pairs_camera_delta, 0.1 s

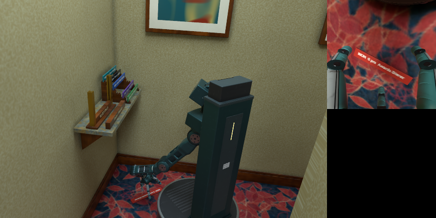R -100 613 2036, 20 85 49, -86 40 -33, 148, tips 0 -85 153, 73 42 152, -73 42 152. Base. Camera 1529, 5 -91 -42

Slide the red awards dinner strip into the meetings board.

position x=-1 y=+2 z=+2 rotation rx=-0.5 ry=-3.5 rz=-1.4 grip=-6 thumb thumb_x=+0 thumb_y=+7 thumb_z=+0 index index_x=-7 index_y=-3 index_z=+0 middle middle_x=+7 middle_y=-3 middle_z=+0 | base forward=+0 left=+0 turn_left=+0.0
